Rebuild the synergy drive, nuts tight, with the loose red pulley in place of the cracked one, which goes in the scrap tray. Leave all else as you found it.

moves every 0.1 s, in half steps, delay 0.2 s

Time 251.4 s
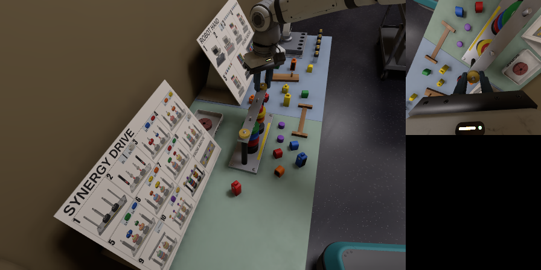C547 R530621412499600501406500467027e590534347

R501498498500514500500
R501498498500540500500
R501498498500570500500
R501498498500598500500
R501498498500614500500
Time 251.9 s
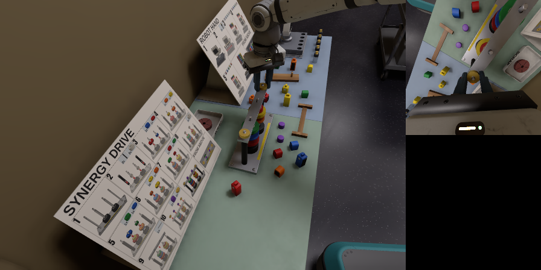C547 R530621412499600501401499483027e590534347

R501498498500620500500
R501498498500620500500
R501498498500620500500
R500498500500620500500
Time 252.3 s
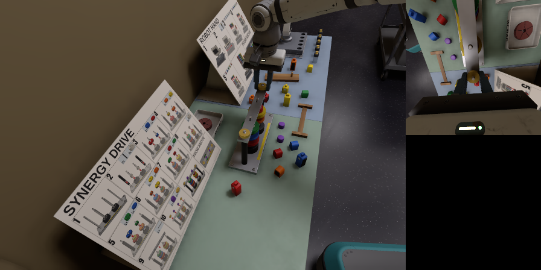C547 R530621412499600500418499557027e590534347

R500498500500620500500
R500498500500620500500
R500498500500620500500
R500498500500620500500
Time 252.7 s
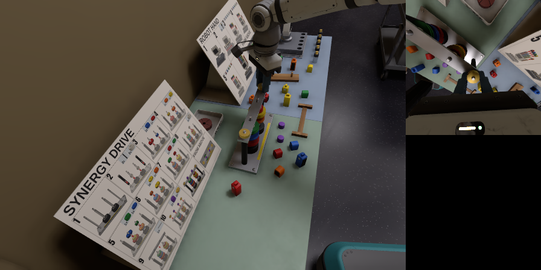C547 R530621412499600500486500599027e590534347

R500498500500620500500
R500498500500620500500
R500498500500620500500
R500498500500620500500
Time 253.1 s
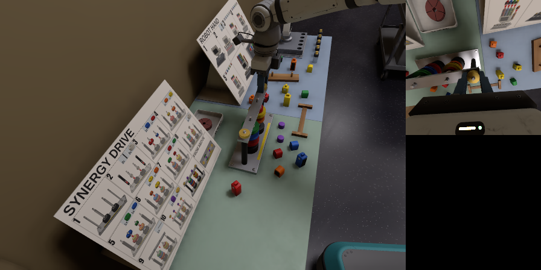C547 R530621412499600500563500578027e590533347

R500498500500620500500
R500498500500620500500
R502498501500620500500
R502498501500612500500
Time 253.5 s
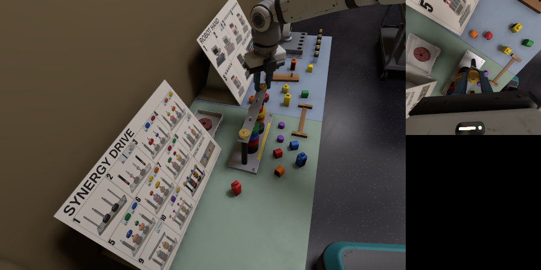C547 R530621412499600501600501507027e590533347

R500500500500596500500
R500500500500566500500
R501500498500534500500
hold
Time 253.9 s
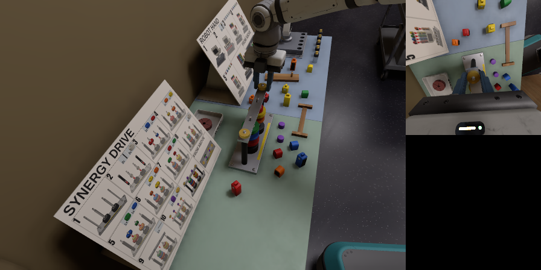C547 R530621412499600501581501442030e590534347

hold
R500500500500500500518
hold
hold
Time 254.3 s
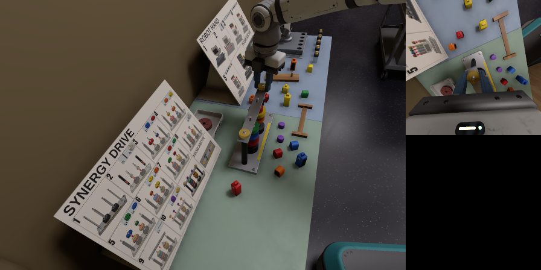C547 R530621412499600501576501435028e590533347

hold
hold
hold
R502496501500500500492
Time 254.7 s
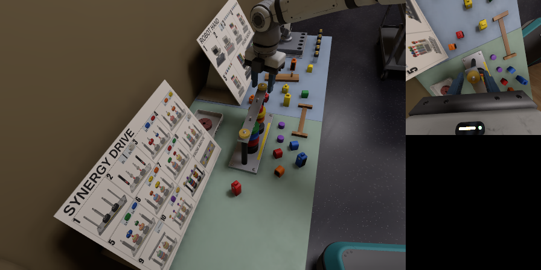C547 R530621412499600501576501435046e590533347

R502478501
R505460498500494500500
R521458485500472500500
R542472470500444500500
R555498460500418500500
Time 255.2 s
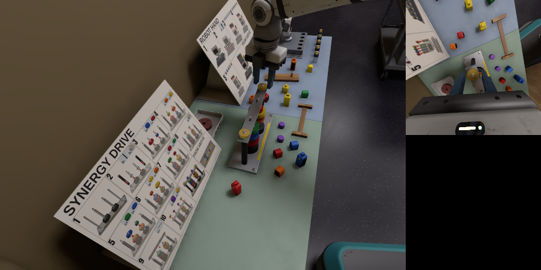C547 R532616411499600501580501440038e592530345

R557524460500400500500
R546550467500392500500
R534562475500390500500
R525568482498390499500
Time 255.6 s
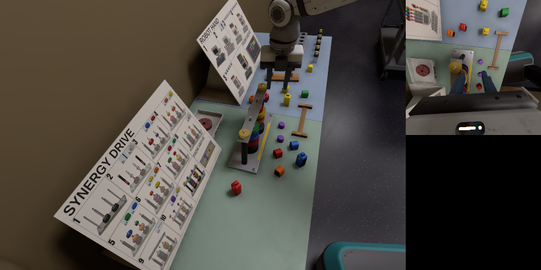C547 R542619403499600501600501500038e598522339

R518572488500390500500
R512580492500392500500
R509586493500396500500
R506578496501418498500
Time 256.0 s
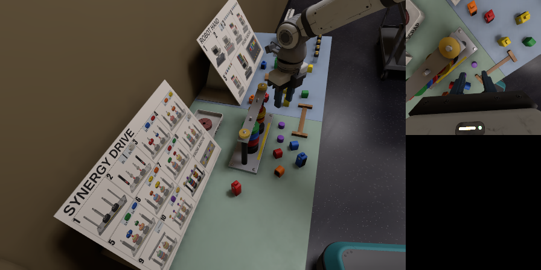C547 R546634400498600500573501568038e597525342

R503562497500446500500
R501534498500472500500
R500512500
hold
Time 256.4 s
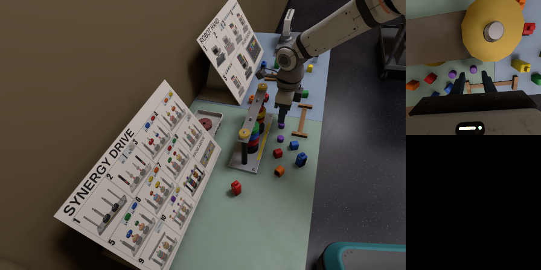C547 R547647400499600500538501592038e594530346

hold
hold
R500514500
R500528500502502501500
R500538500
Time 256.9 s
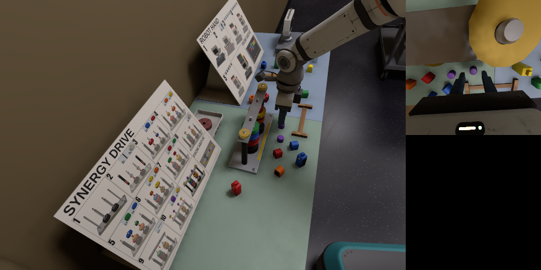C547 R547647400499600500537500593038e593530346

R500536500
R503532499
R502526501
R500512500
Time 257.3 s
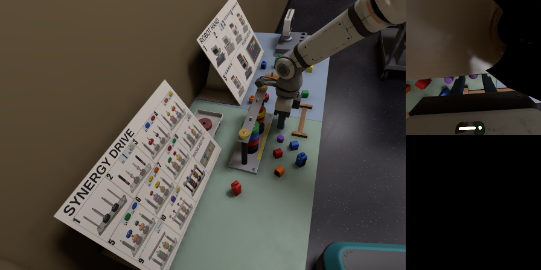C547 R547654400499600501538500592038e591534348

hold
hold
R500500500500500500462
hold
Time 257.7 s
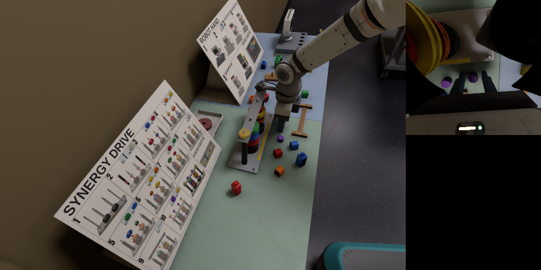C547 R547656400499600501538500592038e591534349

hold
hold
hold
hold
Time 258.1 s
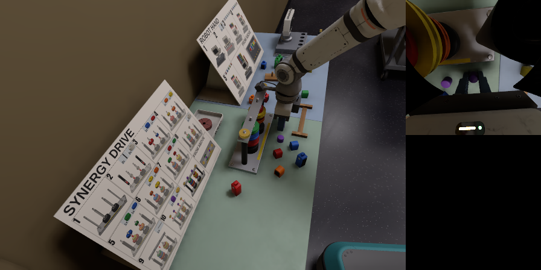C547 R547656400499600501538500592021e591534349

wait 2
R500476500
R500448500
R498414499
R494396500
R487384499
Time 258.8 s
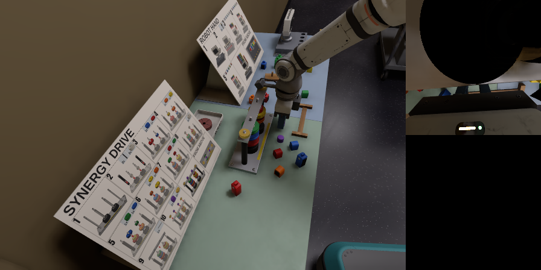C547 R547650400499600501538500592021e593530346

R479384498
R465388495
R447398492
R425422489
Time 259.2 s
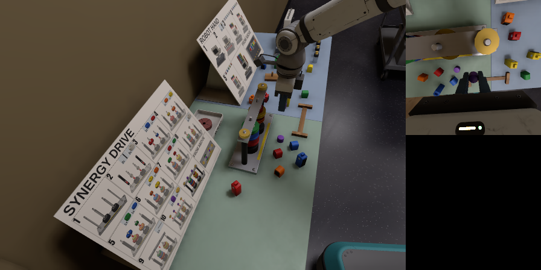C547 R544627399499600501538500592021e598522339

R410452487
R422494490
R447520492
R478522495
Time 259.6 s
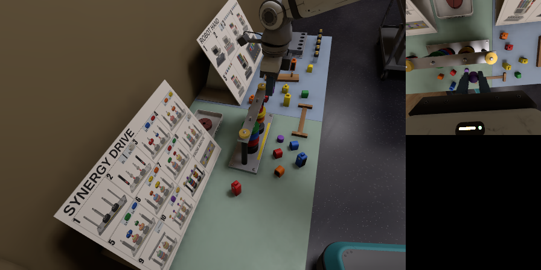C547 R529613397499600501538500592021e591525337

hold
R500500500
hold
hold
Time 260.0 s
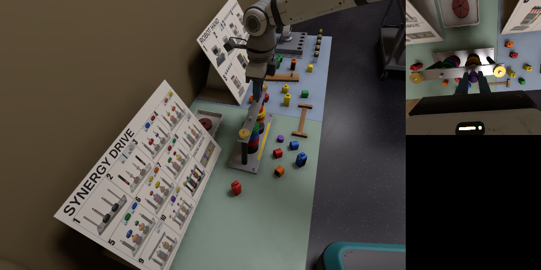C547 R524617396499600501538500592021e589527338

R502508501
R501516503500498500500
R499522502
R500522500
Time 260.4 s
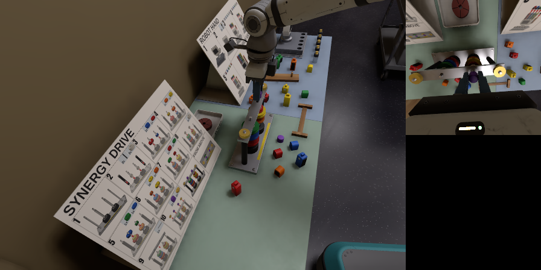C547 R524618397499600501538500593021e589528338

R501524498
R500528500
R499516502
hold
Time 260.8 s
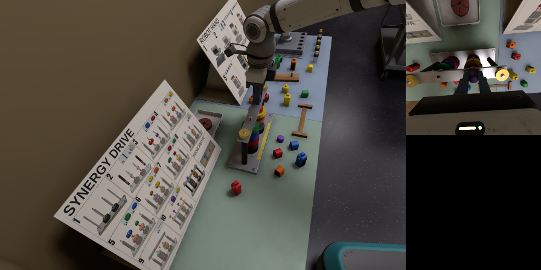C547 R524621397499600501537500593021e588528339

R502504501
R502496501
R502492501
hold
